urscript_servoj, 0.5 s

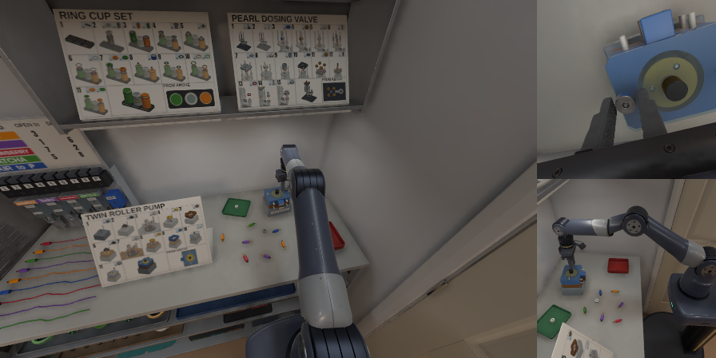R joints 9 72 26 0 82 166, 716 -106 134, -1 0 -100, -8 100 0, 27. Torso joints 586. Base. Camera 27 136 774, 77 -16 -62, -20 -98 0
servoj([0.1601, 1.2484, 0.4619, -0.0011, 1.4372, 2.8997])
rq_move(193)
set_torso([0.586])
set_base([0.000, 0.000, 0.0000])

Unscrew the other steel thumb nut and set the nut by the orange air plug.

servoj([0.1596, 1.2451, 0.4682, -0.0032, 1.4318, 2.3556])
rq_move(228)
set_base([0.000, 0.000, 0.0001])
